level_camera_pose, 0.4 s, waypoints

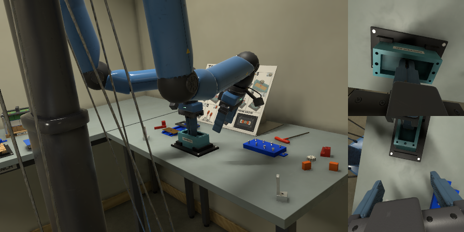R 139 319 983, -34 91 22, 53 -1 85, 93. L 33 377 1083, 0 100 0, 60 0 -80, 5. Base. Camera 1238, -3 27 96, 99 10 0
R535580496466591522553499585093 L508594521500600500560500420005 B500500500

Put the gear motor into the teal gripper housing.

L508595521500600500559500419000
